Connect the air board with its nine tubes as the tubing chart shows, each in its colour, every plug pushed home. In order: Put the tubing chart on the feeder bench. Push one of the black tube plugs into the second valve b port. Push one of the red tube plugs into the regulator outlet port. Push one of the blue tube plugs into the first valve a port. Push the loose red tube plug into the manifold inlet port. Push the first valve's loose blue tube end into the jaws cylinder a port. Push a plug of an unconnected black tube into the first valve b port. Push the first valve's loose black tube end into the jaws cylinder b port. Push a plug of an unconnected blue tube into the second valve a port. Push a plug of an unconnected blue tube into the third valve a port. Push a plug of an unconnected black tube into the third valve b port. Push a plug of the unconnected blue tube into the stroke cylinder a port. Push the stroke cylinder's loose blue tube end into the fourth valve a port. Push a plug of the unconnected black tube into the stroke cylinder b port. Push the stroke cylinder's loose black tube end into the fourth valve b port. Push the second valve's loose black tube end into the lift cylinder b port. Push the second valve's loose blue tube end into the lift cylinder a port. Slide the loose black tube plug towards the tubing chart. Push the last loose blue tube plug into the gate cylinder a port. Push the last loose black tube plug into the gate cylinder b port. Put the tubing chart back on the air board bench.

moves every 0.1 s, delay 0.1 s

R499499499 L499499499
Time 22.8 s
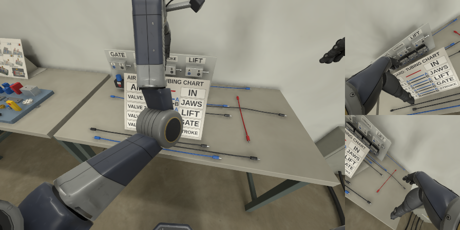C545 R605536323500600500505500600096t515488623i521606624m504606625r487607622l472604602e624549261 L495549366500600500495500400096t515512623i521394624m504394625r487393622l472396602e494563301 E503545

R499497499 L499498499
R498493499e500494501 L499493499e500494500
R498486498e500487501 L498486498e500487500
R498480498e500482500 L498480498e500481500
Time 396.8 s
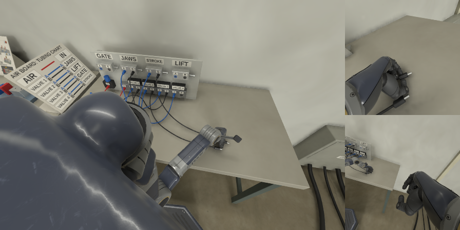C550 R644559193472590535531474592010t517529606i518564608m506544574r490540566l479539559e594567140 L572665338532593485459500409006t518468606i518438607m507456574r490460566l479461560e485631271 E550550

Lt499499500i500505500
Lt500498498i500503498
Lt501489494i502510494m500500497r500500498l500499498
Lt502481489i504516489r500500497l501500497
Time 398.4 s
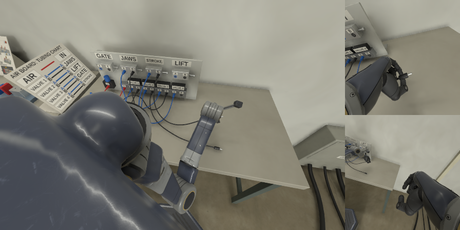C550 R644559193472590535531474592010t517529606i518564608m506544574r490540566l479539559e594567140 L559636360539592503508499400002t518466606i519443607m507456563r490459557l478459552e506626270 E550550

L479484522501481500500t502484491i503515491r499499499
L478488522500482501500t502488494i502511494m500500499r500499499
L477491521500482500500t501491496i501508496
L476494520501481499500r500499499
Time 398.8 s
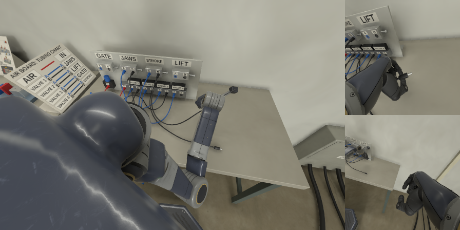C550 R644559193472590535531474592010t517529606i518564608m506544574r490540566l479539559e594567140 L550629370537592514536500407002t518466606i518443607m507455562r490458556l478458551e516621273 E550550

L474495520501481499500
L474496520501482499500t501491495
L473497520501481499500
L474499520501481499500
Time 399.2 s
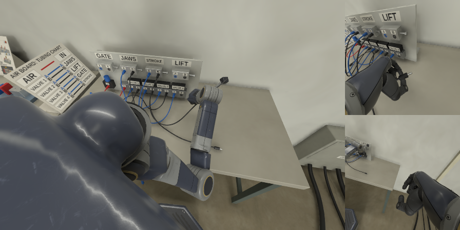C550 R644559193472590535531474592010t517529606i518564608m506544574r490540566l479539559e594567140 L539627380532591525562500421002t518466606i518442607m507455562r490457556l478458551e521618277 E550550

L475503519502482499500
L475506518502482499500
L475508517501481499500
L476513516501481499500e505494511
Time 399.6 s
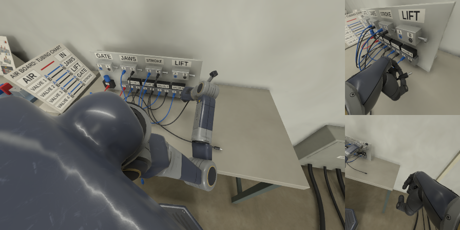C550 R644559193472590535531474592010t517529606i518564608m506544574r490540566l479539559e594567140 L528629388525590536582500442002t518466606i518442607m507455562r490457556l478458551e524615282 E550550

L477520514502482499500e502496510
L477527512503482499500
L478532510503482499500
L482531514502485499500
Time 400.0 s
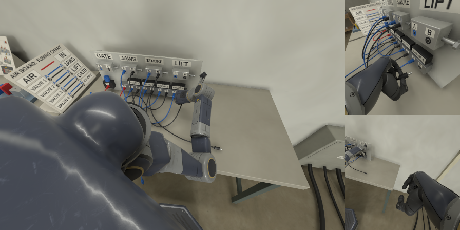C550 R644559193472590535531474592010t517529606i518564608m506544574r490540566l479539559e594567140 L517639395515588544595500468002t518466606i518442607m507455562r490457556l478458551e524614287 E550550

L488528519501489499500
L496520521501494500500t501490495i502510495m500500501
L501511520t502487493i503512493
L501504512t502485492i503514492
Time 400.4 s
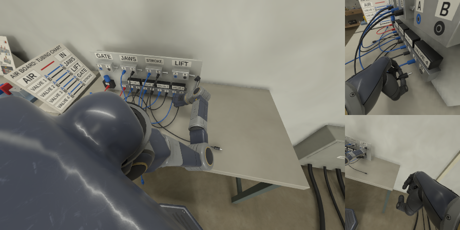C550 R644559193472590535531474592010t517529606i518564608m506544574r490540566l479539559e594567140 L514650403509587548598500481002t518466606i519442607m507455562r490457556l478458551e523613295 E550550

L500500504t502486492
Lt502488494i497511493m500500499
Lt502491496i500509496
Li502508496
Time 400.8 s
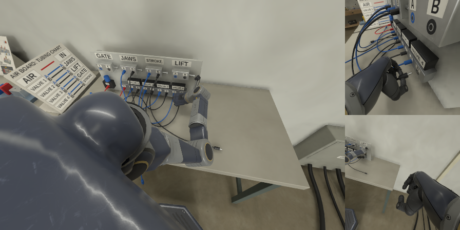C550 R644559192472590535531474592010t517529606i518564608m506544574r490540566l479539559e594567140 L514651405509587548598500481002t518466606i518443607m507455563r490457556l478458551e523611298 E550550

hold
Lm500500501
hold
hold
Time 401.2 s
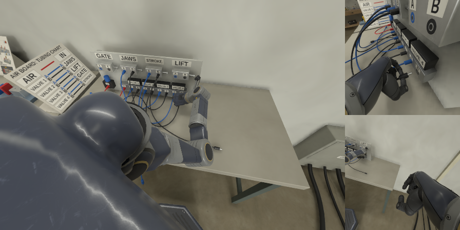C550 R644559193472590535531474592010t517529606i518564608m506544574r490540566l479539559e594567140 L514651405509587548598500481002t518466606i519442608m507455562r490457556l478458551e523611298 E550550

hold
hold
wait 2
L499502504
L499505507
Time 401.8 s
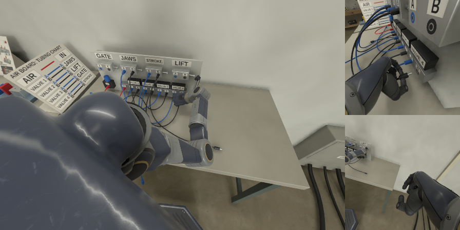C550 R644559193472590535531474592010t517529606i518564608m506544574r490540566l479539559e594567140 L514651405509587548598500481002t518466606i519442608m507455563r490457556l478458551e523611298 E550550

L499506508
L499505508
L499503506
L500501504
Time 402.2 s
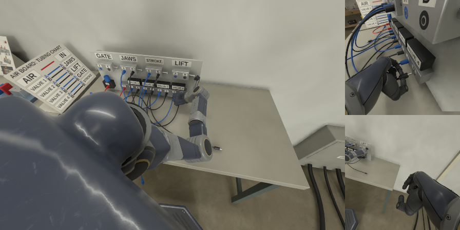C550 R644559193472590535531474592010t517529606i518564608m506544574r490540566l479539559e594567140 L514653409509587548598500481002t518466606i519442608m507455563r490457556l478458551e523610301 E550550

L500500503
L499500503
L499500503
L500499503
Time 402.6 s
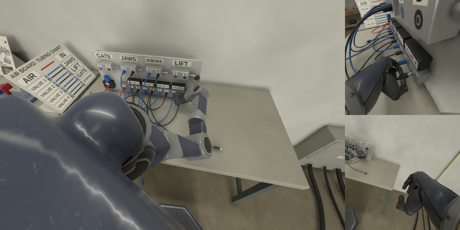C550 R644559193472590535531474592010t517529606i518564608m506544574r490540566l479539559e594567140 L515654410509587548598500481002t518466606i519442608m507455563r490457556l478458551e523609303 E550550

L500498502
L501496503t502488494i501511493
L502495504t503486493i502513492
L501496504t504484491i503515491
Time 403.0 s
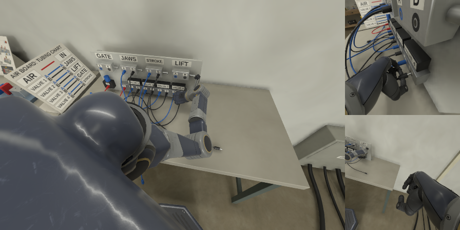C550 R644559193472590535531474592010t517529606i518564608m506544574r490540566l479539559e594567140 L515653411509588548598500481002t518466606i518442607m507455563r490457556l478458551e523609304 E550550

Lt504482490i504516490
Lt503480488i504518488
L500498502i504519487
Lt503480488
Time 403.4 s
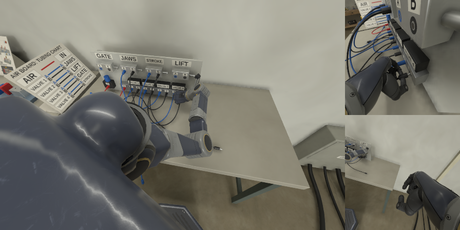C550 R644559193472590535531474592010t517529606i518564608m506544574r490540566l479539559e594567140 L515652412509588548598500481001t518465605i518442607m507455563r490457556l478458551e523608305 E550550

hold
hold
hold
L500497501
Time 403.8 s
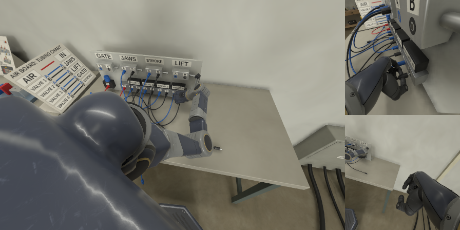C550 R644559193472590535531474592010t517529606i518564608m506544574r490540566l479539559e594567140 L516652412509588547598500481001t519465605i519442607m507455563r490457556l478458551e523608305 E550550

L500497504
L501498507
L501498509
L502497510501500499500
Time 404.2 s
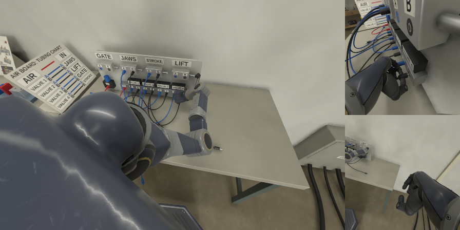C550 R644559193472589535531474592010t517529606i518564608m506544574r490540566l479539559e594567140 L516652413508588547598500482001t518465605i519442607m507455563r490457556l478458551e523608306 E550550

L503496511
L503496511
L501497508
L500498508t503481488i504520487
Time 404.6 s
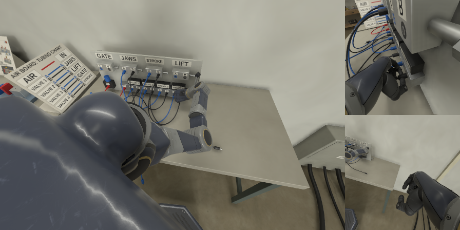C550 R644559193472590535531474592010t517529606i518564608m506544574r490540566l479539559e595567141 L516652415509588547598500482001t517465605i519442607m507455563r490457556l478458551e523606309 E550550

L501498508
L502499508
L503498508
L503497508
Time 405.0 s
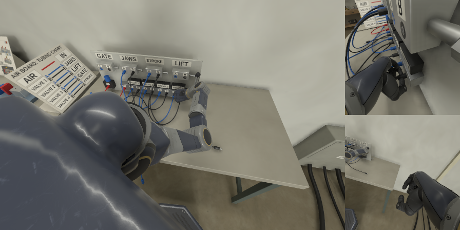C550 R644559193472589535531474592010t517529606i518564608m506544574r490540566l479539559e595567141 L516652415509588548598500482001t515464604i518442607m507455563r490457556l478458551e523606310 E550550

L502497508
L501497507
L500499502
L499501498
L498502498
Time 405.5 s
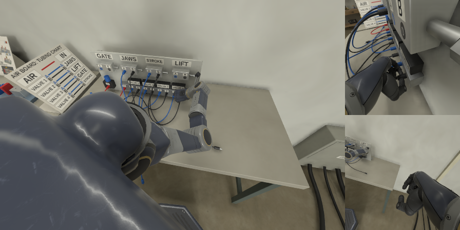C550 R644559193472590535531474592010t517529606i518564608m506544574r490540566l479539559e595567141 L516652415509587548598500482001t515464604i518442607m507455563r490457556l478458551e523606309 E550550

hold
L499501499
hold
Lt503486493i503515491
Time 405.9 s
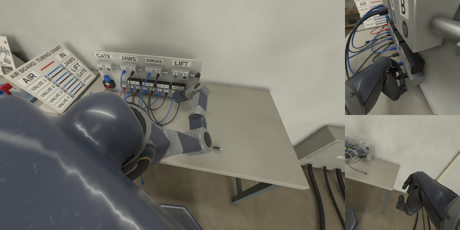C550 R644559193472590535531474592010t517529606i518564608m506544574r490540566l479539559e594567140 L516652414509587548598500482001t516464605i519442607m507455563r490457556l478458551e523607307 E550550

Lt501495498i501506498
Lt500501500i500499500
Lt500502500i500498500
Lt500504500i500498499
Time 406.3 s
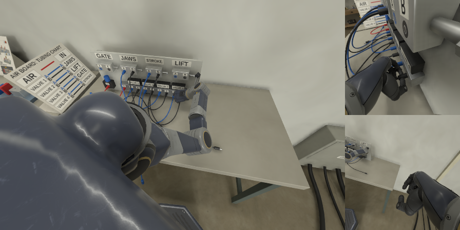C550 R644559193472590535531474592010t517529606i518564608m506544574r490540566l479539559e594567140 L516652414509587548598500482002t516465605i519441608m507455563r490457556l478458551e523607307 E550550

Lt500504501i500497500
Lt500504501i500497500
Lt500501499
hold
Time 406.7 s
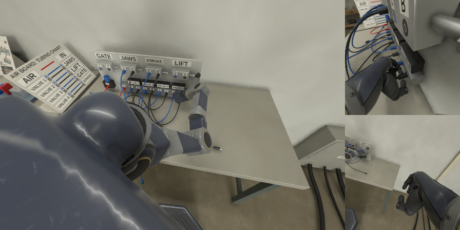C550 R644559193472590535531474592010t517529606i518564608m506544574r490540566l479539559e594567140 L516652414509587548598500481008t516470606i519438608m507455563r490457556l478458551e523607307 E550550

Lt500499499
L497498499i500498500
L497488495i499498500e506498495
L497477489i499498500e509498489
L499467485500504500500m500501503r500502502l500501502e509500483
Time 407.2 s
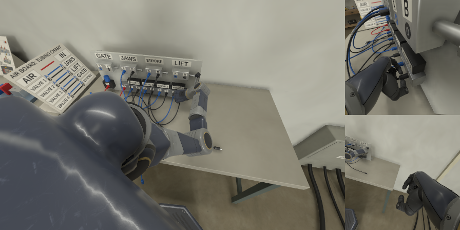C550 R644559192472590535531474592010t517529606i518564608m506544574r490540566l479539559e594567140 L516650413509587548598500482009t517470605i518436607m507455563r490457556l478458551e524607305 E550550

L500462482499508501500t501501501m500501506r500501503l500501503
L503461483499513501500r500502507l501502506
L505463485499517501500m499500506l500501503
L507468484499518501500m499500506r500501503
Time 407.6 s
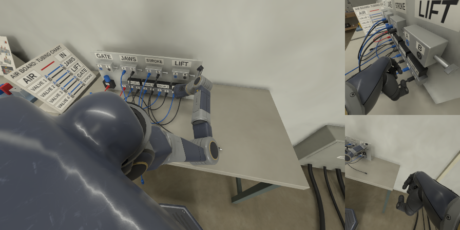C550 R644559192472590535531474592010t517529606i518564608m506544574r490540566l479539559e594567140 L517634405514588546595501470009t517470605i518435607m507456568r490459559l478459554e527608297 E550550

L509475480499518501500r500500502l500500502
L511483474499518501500r500500502
L513488469499518501500e496510474
L515493464499518502500r500500502l500500502e492513472
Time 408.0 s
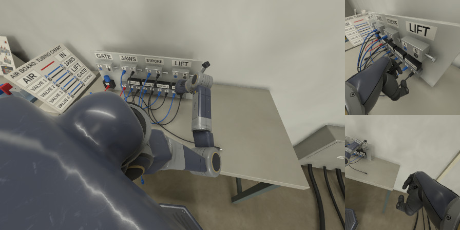C550 R644559193472590535531474592010t517529606i518564608m506544574r490540566l479539559e594568140 L522623396525589539583502445010t517470606i518435607m506457573r490460563l478460557e527611289 E550550

L517498461499518502500m500500501r500500502e487515471
L518499461499518501500l501500501
L519499461499518501500l501501501
L518500461498519501500
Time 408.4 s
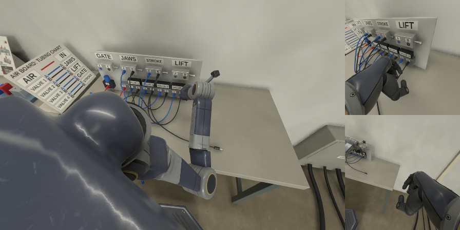C550 R644559193472590535531474592010t517529606i518564608m506544574r490540566l479539559e594567140 L530621379532590531564503424010t517470606i518435607m506457574r490460566l478460559e522617276 E550550

L518501462498519501500
L519501463498518501500
L519501463498518501500
L519503462499518501500
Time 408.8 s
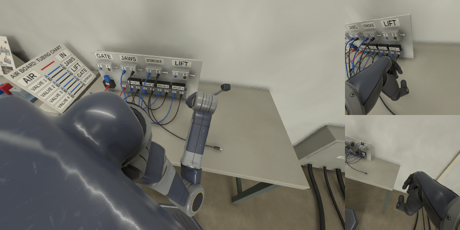C550 R644559193472590535531474592010t517529606i518564608m506544574r490540566l479539559e594567140 L539621361537591519540503408010t517470606i518435607m506457574r490460566l479461560e511623267 E550550

L518506462499518501500
L516511466498518501500
L514517470498518501500
L512528474498518501500
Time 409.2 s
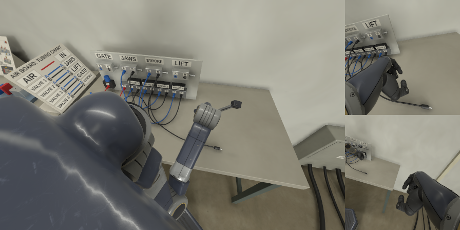C550 R644559193472590535531474592010t517529606i518564608m506544574r490540566l479539559e594567140 L548623344539592507513503401010t517470606i518435607m506457574r490460566l479461560e497628265 E550550

L510537477498518500500
L508544482499517500500
L506547487499515501500
L504541491498512501500e459493527
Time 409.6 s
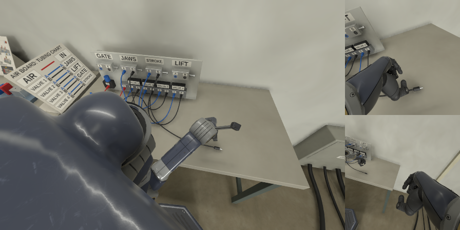C550 R644559193472590535531474592010t517529606i518564608m506544574r490540566l479539559e594567140 L553636334538592497488501401010t517470606i518435607m506457574r490460566l479461560e470632274 E550550

L503531493499509500500e473493519
L501517496
hold
hold
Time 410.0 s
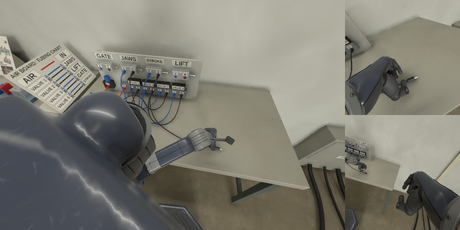C550 R645559193472590535531474592010t517529606i518564608m506544574r490540566l479539559e595567140 L555653329536593489472500404010t517470606i518435607m506457574r490460566l479461560e458629283 E550550

hold
L502511499500501500500t500502500i500499500
L506522498
L507522499500501499500
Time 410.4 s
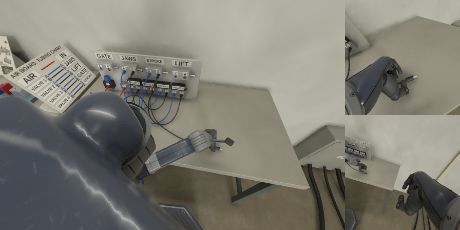C550 R645559193472590535531474592010t517529606i518564608m506544574r490540566l479539559e595567140 L556656329536593489471500404011t517471606i518435608m506457574r490460566l479461560e458629283 E550550

L506518499t500501501
L504514499
L503511499500500500500
L501506499
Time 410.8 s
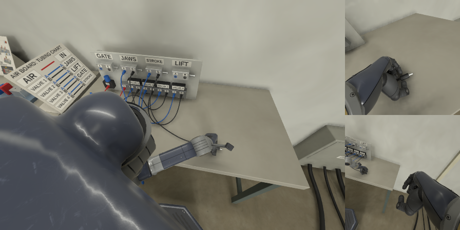C550 R644559193472590535531474592010t517529606i518564608m506544574r490540566l479539559e594567140 L559664328536593489470500405012t517473607i518434608m506457574r490460566l479461560e458629283 E550550

hold
hold
L499501500t500496500i500504500
L499502500t500495500i500505500
hold
